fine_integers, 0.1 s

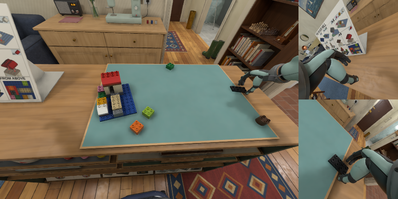R 538 -507 24, 0 1 -100, 98 -20 0, 45, tips 12 11 105, 18 68 106, 3 68 105. L 437 320 152, 0 0 -100, -77 -64 0, 44, tips 12 -11 104, 18 -67 105, 3 -67 105. Base. Head -9 32. Camera 249 -14 347, 63 -13 -77, -14 -99 5
53801,-50733,2427,-24318,-19769,-29,4487,1249,1071,10477,1763,6795,10553,316,6841,10495,43690,32021,15159,28428,-13334,5,4415,1206,-1055,10447,1810,-6746,10537,310,-6714,10508,0,0,0,-1490,5511

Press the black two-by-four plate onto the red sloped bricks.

53808,-50771,1939,-24315,-19781,-28,4503,1265,1047,10476,1759,6789,10549,314,6821,10491,43694,32015,15158,28425,-13334,10,4422,1213,-1063,10449,1807,-6762,10537,313,-6721,10503,-3,-16,-1,-1487,5507
